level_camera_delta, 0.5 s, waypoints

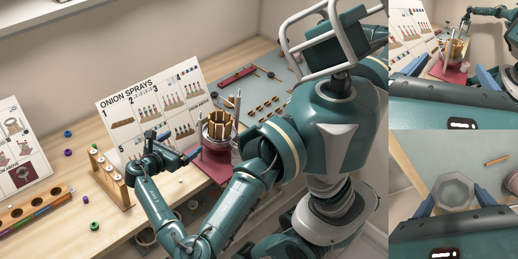R 505 991 1473, 0 100 0, -54 0 84, 87. L -60 854 893, 57 21 79, 81 0 -58, 109. Base. Camera 1057, -2 67 74, 100 3 0

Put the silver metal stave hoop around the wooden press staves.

R414380421500498499493 L500500500 B500500500
